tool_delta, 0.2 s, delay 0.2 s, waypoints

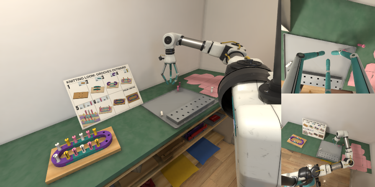R 175 363 873, 0 100 0, 97 0 25, 27, tips 0 -20 200, 17 10 200, -17 10 200. Base. Camera 1271, -5 44 90, 99 11 0

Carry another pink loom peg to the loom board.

R537582524499500507501t500500500i500501500m500500500 B500500500
